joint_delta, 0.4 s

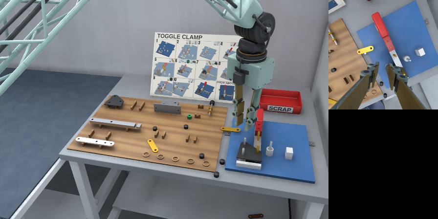R joints 74 51 81 0 48 -7, 274 -876 113, 0 0 -100, -92 -39 0, 29. Torso joints 154. Base. Camera -472 -406 744, 81 -20 -55, -28 -96 -6

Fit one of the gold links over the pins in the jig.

R471522475508499832500 B500500500
